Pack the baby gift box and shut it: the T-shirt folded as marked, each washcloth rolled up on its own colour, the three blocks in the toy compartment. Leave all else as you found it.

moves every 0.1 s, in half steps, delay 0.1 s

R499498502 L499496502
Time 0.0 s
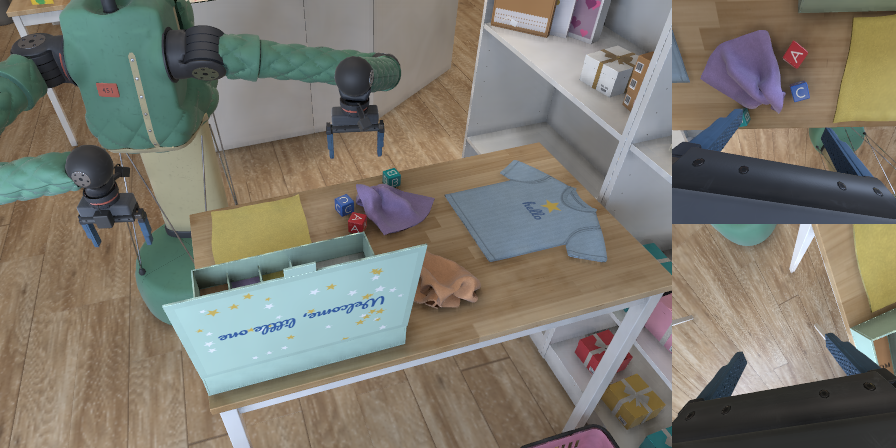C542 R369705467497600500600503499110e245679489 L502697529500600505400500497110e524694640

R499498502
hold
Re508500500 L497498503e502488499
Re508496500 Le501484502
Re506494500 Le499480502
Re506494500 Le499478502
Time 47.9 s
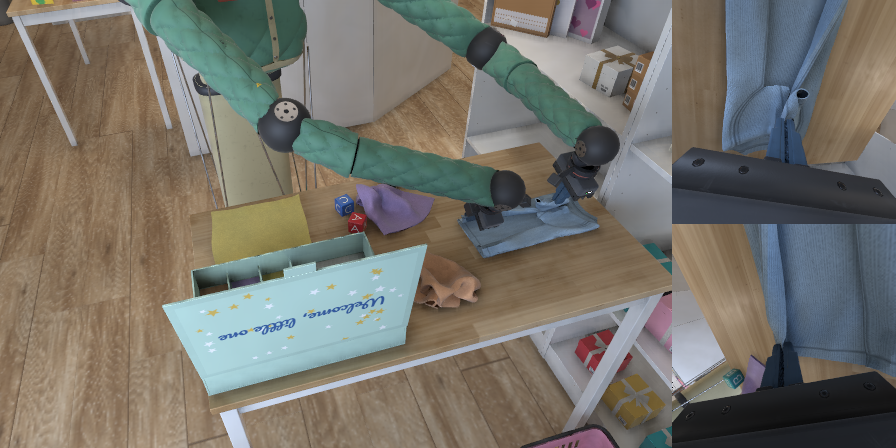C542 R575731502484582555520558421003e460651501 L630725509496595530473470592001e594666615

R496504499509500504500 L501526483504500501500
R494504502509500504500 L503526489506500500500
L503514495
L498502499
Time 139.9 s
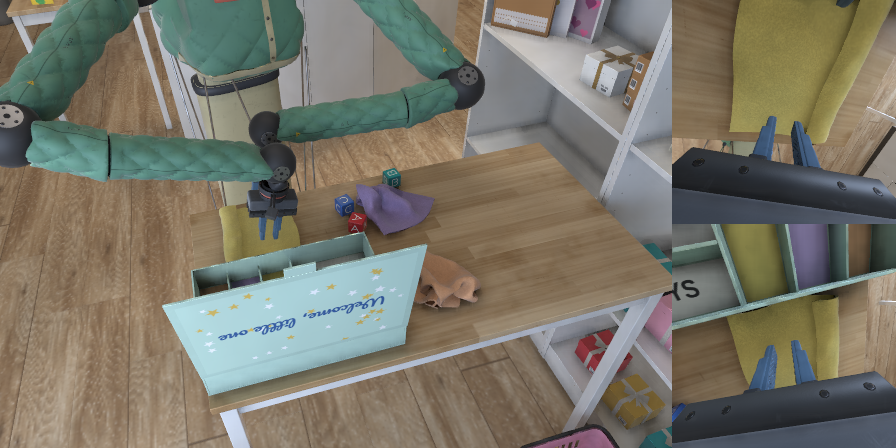C542 R443720482485599496404484476022e344622456 L437724518482598499406482472029e568663557

R464496491511500464500 L464496491509500464500
R463498494509500466500 L465496493510500468500
R476496496505500480500 L478494496505500480500
R494496502
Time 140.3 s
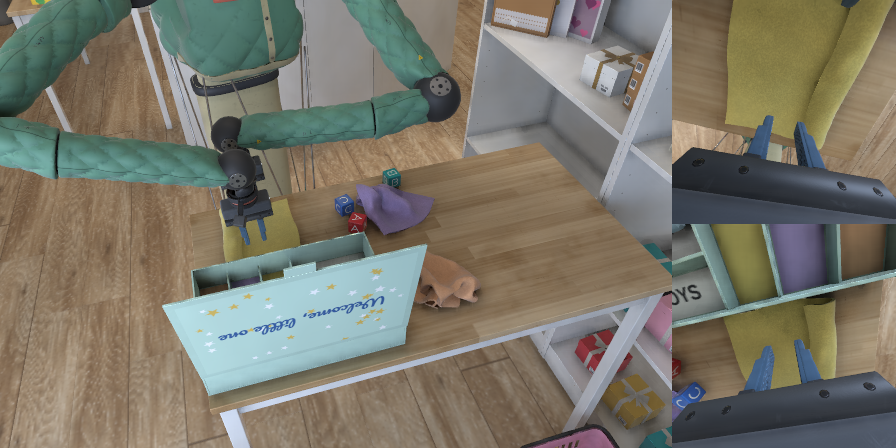C542 R435720479509600503403510476030e320621463 L430724516506600507404507472030e550660539

L507498502500500500500
hold
hold
hold
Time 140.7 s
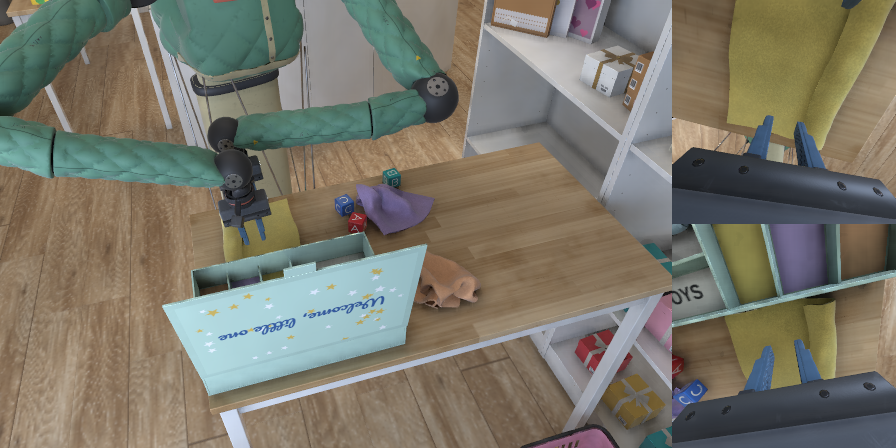C542 R435720480510599503404510476030e317621464 L430724516507600507404509472030e548659537

R458508491499500498508 L461506494499500498507
R424518482499500498516e432490532 L430514486499500498515e431516467
R416522482e433490533 L421520487e424516467
R431520484499500498507e448496529 L432522488500500500510
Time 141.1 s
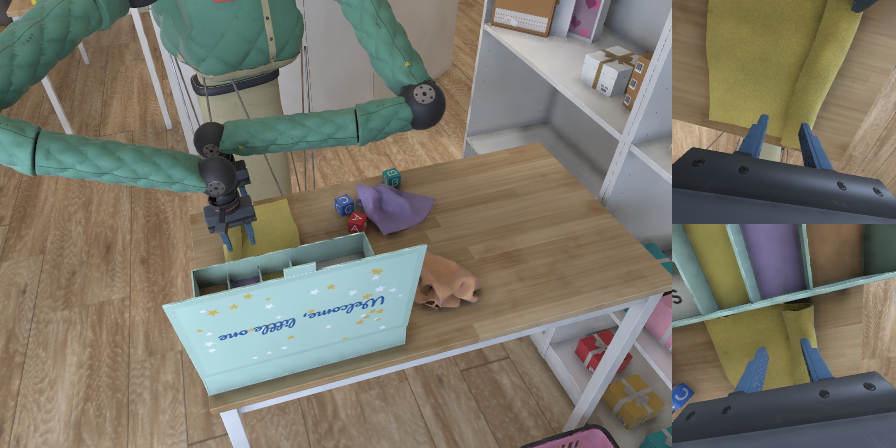C542 R424723477511599503404512476046e309620468 L420726514508599507405510472045e540661534

R456522492e468502519 L454522492500500500500
R476522496500500500500 L474520495
R492524500 L489522499500500500500
R497524503 L497522503
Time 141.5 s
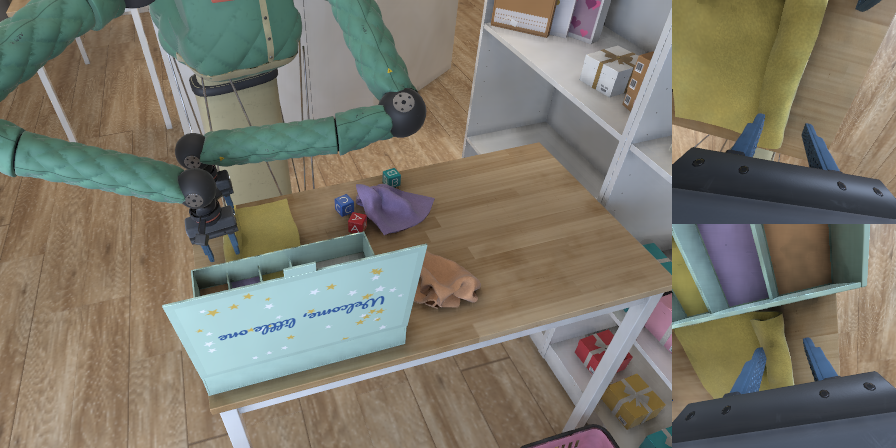C542 R415728475512599503404513476053e300620473 L411732512509599507405510472053e529664530

R499524502 L499524504
R500524500500500500495 L497524503500500500495
R498514501 L496514501
R497502503500500500491 L496502499498500501490
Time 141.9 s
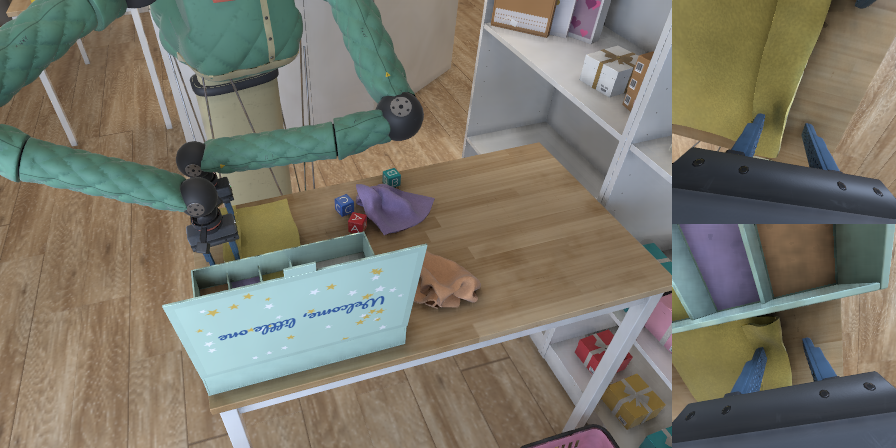C542 R415734474512599504404513476048e301623473 L410737512509599508405511472048e527667531

R495498504 L496496499
R495498504500500500495 L496498501500500500494
R494498502 L496498501
R494498500500500500495 L496498501500500500495
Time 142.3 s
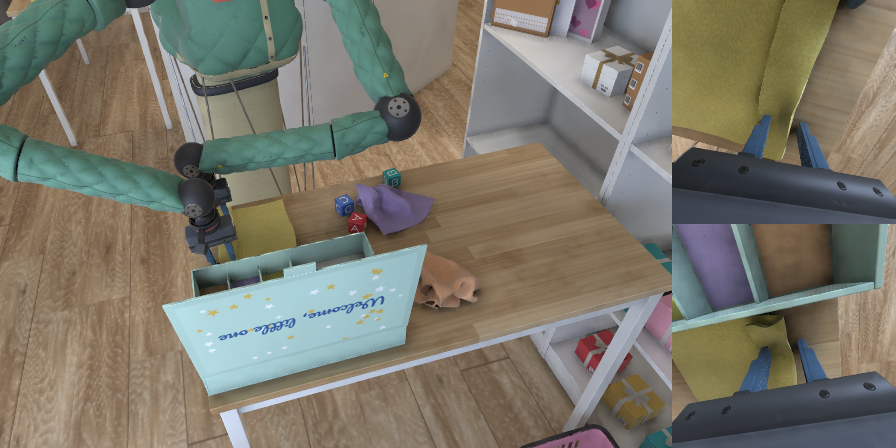C542 R414734474512599504404513476037e300623474 L409737512509599507405511472037e526667531

R494496500 L496498501
R494496502500500500494 L496498501498500501495
R494498502 L494496502
R496498501 L494498502500500500497
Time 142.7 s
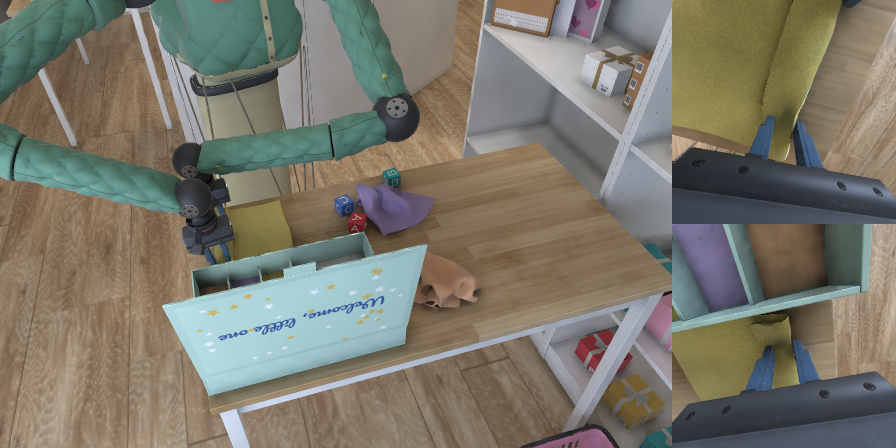C542 R413734474513599504404513476027e299622475 L408737511509599507405511472027e525667531

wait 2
R501498502 L501498502
hold
R501498502499500502493 L501498502499500502495
R503498503 L502498501
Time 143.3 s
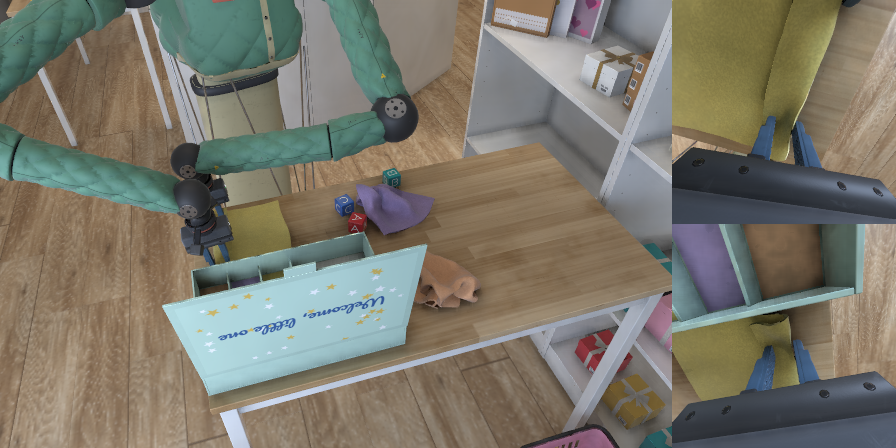C542 R412734474513599504404513476027e298622475 L408737511509599507405511472024e525668530

R505498505500500500493 L505498503500500500494
R505498505 L507498504
R505498505500500500495 L507498504500500500494
R507498504e514502492 L507500504
